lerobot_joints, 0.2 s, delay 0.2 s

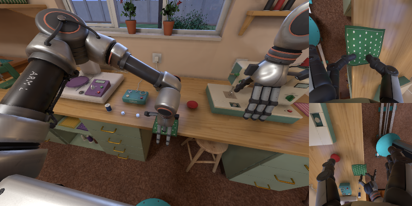R joints 108 51 -83 100 -75 108 53, 476 -262 456, 0 0 -100, -100 0 0, 126, tips 0 -75 145, 23 74 146, 0 74 147, -23 74 147. L joints 116 11 -118 110 -93 62 97, 468 19 256, 33 0 -94, 94 -1 33, 23, tips 0 22 143, 23 -102 130, 0 -18 145, -23 -101 130. Torso joints 556. Base. Camera 131 16 713, 72 13 -68, 18 -98 0
{"right_j1.pos": 107.6, "right_j2.pos": 50.9, "right_j3.pos": -82.6, "right_j4.pos": 100.4, "right_j5.pos": -74.7, "right_j6.pos": 108.3, "right_j7.pos": 53.0, "right_grip.pos": 100, "right_thumb_x.pos": 0.0, "right_thumb_y.pos": -75.2, "right_thumb_z.pos": 144.7, "right_index_x.pos": 23.0, "right_index_y.pos": 73.8, "right_index_z.pos": 146.2, "right_middle_x.pos": 0.0, "right_middle_y.pos": 74.1, "right_middle_z.pos": 146.6, "right_ring_x.pos": -23.0, "right_ring_y.pos": 74.1, "right_ring_z.pos": 147.0, "left_j1.pos": 116.1, "left_j2.pos": 11.1, "left_j3.pos": -118.1, "left_j4.pos": 109.9, "left_j5.pos": -92.7, "left_j6.pos": 62.4, "left_j7.pos": 97.2, "left_grip.pos": 18, "left_thumb_x.pos": 0.0, "left_thumb_y.pos": 22.0, "left_thumb_z.pos": 143.4, "left_index_x.pos": 23.0, "left_index_y.pos": -101.6, "left_index_z.pos": 130.1, "left_middle_x.pos": 0.0, "left_middle_y.pos": -18.4, "left_middle_z.pos": 145.1, "left_ring_x.pos": -23.0, "left_ring_y.pos": -101.4, "left_ring_z.pos": 130.1, "t1.pos": 556.1, "forward.pos": 0.0, "left.pos": 0.0, "turn_left.pos": 0.0}

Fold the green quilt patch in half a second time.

{"right_j1.pos": 107.6, "right_j2.pos": 50.8, "right_j3.pos": -82.6, "right_j4.pos": 100.4, "right_j5.pos": -74.7, "right_j6.pos": 108.3, "right_j7.pos": 53.0, "right_grip.pos": 100, "right_thumb_x.pos": 0.0, "right_thumb_y.pos": -76.0, "right_thumb_z.pos": 145.3, "right_index_x.pos": 23.0, "right_index_y.pos": 73.9, "right_index_z.pos": 146.1, "right_middle_x.pos": 0.0, "right_middle_y.pos": 73.6, "right_middle_z.pos": 146.2, "right_ring_x.pos": -23.0, "right_ring_y.pos": 74.0, "right_ring_z.pos": 147.2, "left_j1.pos": 117.1, "left_j2.pos": -6.8, "left_j3.pos": -121.3, "left_j4.pos": 126.5, "left_j5.pos": -121.6, "left_j6.pos": 78.5, "left_j7.pos": 140.9, "left_grip.pos": 27, "left_thumb_x.pos": 0.0, "left_thumb_y.pos": 26.0, "left_thumb_z.pos": 144.4, "left_index_x.pos": 23.0, "left_index_y.pos": -102.7, "left_index_z.pos": 129.0, "left_middle_x.pos": 0.0, "left_middle_y.pos": -25.1, "left_middle_z.pos": 146.8, "left_ring_x.pos": -23.0, "left_ring_y.pos": -102.8, "left_ring_z.pos": 128.9, "t1.pos": 555.9, "forward.pos": 0.0, "left.pos": 0.0, "turn_left.pos": 0.0}
